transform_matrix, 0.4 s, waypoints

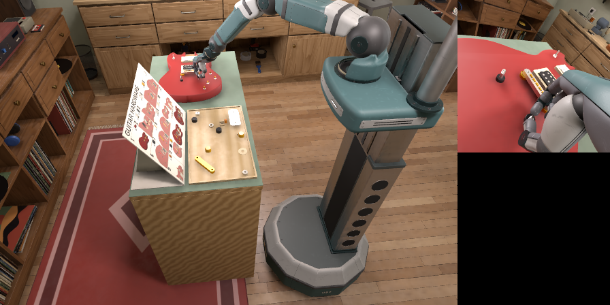R 580 -507 918, 14 9 -99, 53 -85 0, 2, tips 18 33 107, 18 57 108, 6 44 65. Base. Camera 498 804 1728, -3 -69 -72, -100 6 -2
matrix: 0.840 0.525 0.136 0.580 0.518 -0.851 0.088 -0.507 0.162 -0.004 -0.987 0.918; gripper: 0.002; thumb: 0.018 0.033 0.107; index: 0.018 0.057 0.108; middle: 0.006 0.044 0.065
base: 0.000 0.000 0.000

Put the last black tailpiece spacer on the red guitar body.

matrix: 0.843 0.520 0.139 0.580 0.513 -0.854 0.088 -0.508 0.164 -0.003 -0.986 0.903; gripper: 0.000; thumb: 0.018 0.036 0.105; index: 0.019 0.055 0.107
base: 0.000 0.000 -0.001
